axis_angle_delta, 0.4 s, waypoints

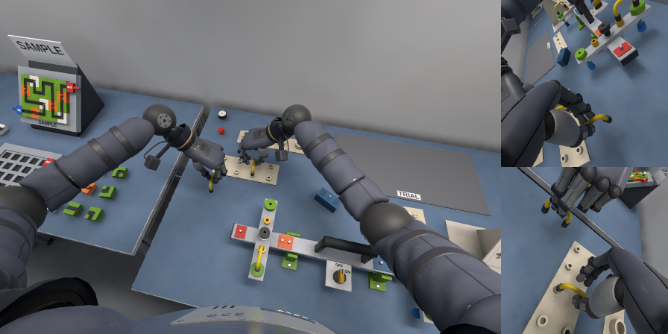R 552 42 63, 0 0 -100, 12 99 0, 20, tips 15 30 125, 24 64 125, 6 64 125, -10 40 66, -22 39 60. L 458 153 96, 0 0 -100, 12 99 0, 3, tips 15 -36 124, 24 -55 125, 7 -54 126, -10 -42 56, -22 -42 50. Base. Head 6 57. Camera 120 7 691, 54 6 -84, 10 -99 0

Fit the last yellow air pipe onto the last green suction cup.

right position: 0.0 0.1 -0.5; gripper: 1.9; thumb: 0.0 0.0 0.0; index: 0.0 0.0 0.0; middle: 0.0 -0.1 0.0; ring: 0.0 0.0 0.0; little: 0.0 0.0 0.0
left position: 0.0 0.0 0.0; gripper: 0.0; thumb: 0.2 -1.5 -0.6; index: -0.2 0.6 -0.2; middle: -0.1 0.9 -0.5; ring: -0.1 -0.1 0.0; little: 0.1 0.1 0.0
base: 0.0 0.0 0.0
head: -0.1 0.0
